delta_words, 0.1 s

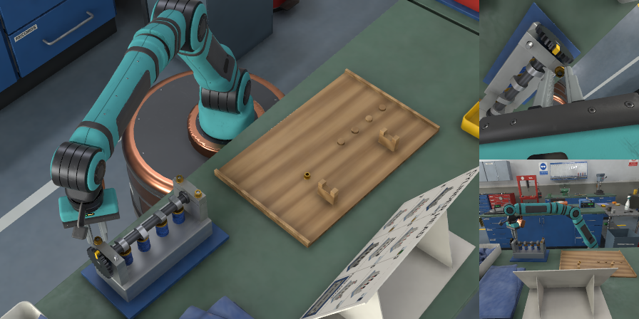R -327 1358 940, 0 100 0, -98 0 -21, 18. Camera 1533, -2 77 64, 100 2 0

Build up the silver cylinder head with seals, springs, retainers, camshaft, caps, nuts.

R left 1 up 2 ccw 35
